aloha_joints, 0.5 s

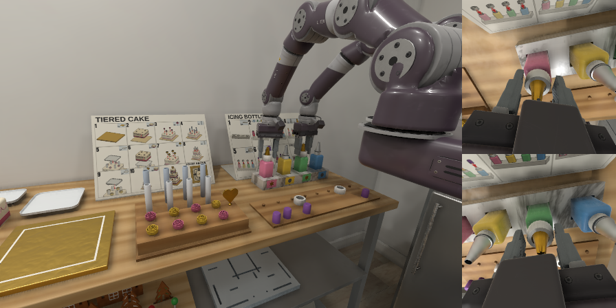R joints -18 53 20 65 0 41 15, 534 -35 128, 0 0 -100, 5 -100 0, 47. L joints -6 50 20 73 0 37 -14, 534 142 129, 0 0 -100, -35 -94 0, 47. Torso joints 842. Base. Camera -160 608 376, 87 -39 -29, -40 -92 3
[-0.101, 0.873, 0.350, 1.271, -0.004, 0.646, -0.252, 0.50, -0.316, 0.931, 0.347, 1.139, -0.002, 0.719, 0.266, 0.50, 0.842, 0.000, 0.000, 0.000]

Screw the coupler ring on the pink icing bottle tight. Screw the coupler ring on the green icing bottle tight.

[-0.098, 0.870, 0.355, 1.267, -0.001, 0.651, 0.837, 0.50, -0.315, 0.932, 0.348, 1.134, 0.000, 0.727, -0.832, 0.50, 0.842, 0.000, 0.000, 0.000]
